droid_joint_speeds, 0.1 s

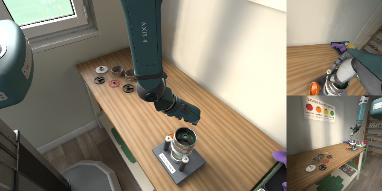R joints 23 60 114 -35 30, 555 -178 219, 24 23 -94, 69 -73 0, 13, tips 15 27 124, 15 67 125, 6 43 74. Torso joints 938. Camera 259 -436 718, 30 62 -72, 90 -43 0

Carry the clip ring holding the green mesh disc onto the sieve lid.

[0.19, 0.17, -0.12, -0.04, -0.02, 0.86, 0.000, 0.000, 0.000, 0.000, 0.000, 0.000, 0.000, 0.000, 0.000, -0.001]
